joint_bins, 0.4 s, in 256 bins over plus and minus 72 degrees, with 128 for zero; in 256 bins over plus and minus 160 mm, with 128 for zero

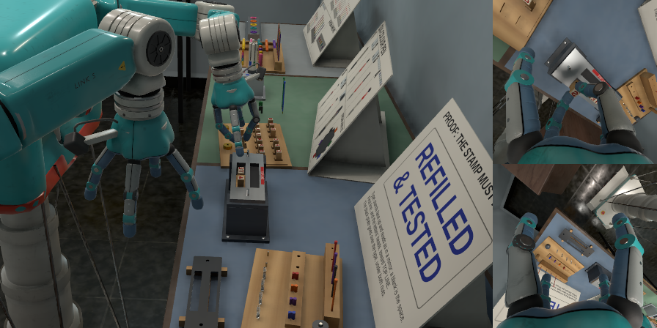R joints 78 87 -52 126 112 -99 -29, 340 -319 251, 0 0 -100, 0 100 0, 126, tips 0 -73 123, 72 0 123, 0 72 123, -72 0 123. L joints 74 39 -58 113 -108 98 88, 435 101 142, 23 -4 -97, 97 9 23, 7, tips 0 10 123, 76 0 122, 0 -11 123, -76 0 121. Torso joints 455. Base. Camera 516 -965 678, -5 87 -49, 100 9 5

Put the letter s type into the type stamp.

128 128 128 128 128 128 128 255 128 128 128 128 128 128 128 128 128 128 128 128 130 117 123 120 122 125 131 0 128 128 128 128 128 128 128 128 128 128 128 128 128 128 128 128
